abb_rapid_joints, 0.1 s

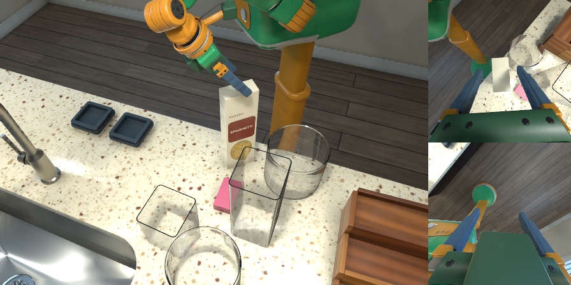R joints -5 147 36 77 -33 115 -157, 273 -234 408, 0 0 -100, 0 -100 0, 80. L joints 130 -14 119 71 21 111 127, 267 287 298, -57 1 -82, 2 100 0, 70. Torso joints 902. Camera 506 791 788, -20 -59 -79, -92 38 -5
T_ROB_R: MoveAbsJ [-5.1,146.6,36.1,77.1,-33.3,115.4,-156.7], vmax, fine, tool0;
T_ROB_R: g_MoveTo 80.0;
T_ROB_L: MoveAbsJ [129.7,-13.9,118.7,71.0,21.4,111.3,127.3], vmax, fine, tool0;
T_ROB_L: g_MoveTo 70.0;
Set_torso [901.7];

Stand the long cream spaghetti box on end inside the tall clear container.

T_ROB_R: MoveAbsJ [-5.1,146.6,36.1,77.1,-33.3,115.3,-156.7], vmax, fine, tool0;
T_ROB_L: MoveAbsJ [129.4,-14.2,119.5,72.9,21.6,109.3,127.6], vmax, fine, tool0;
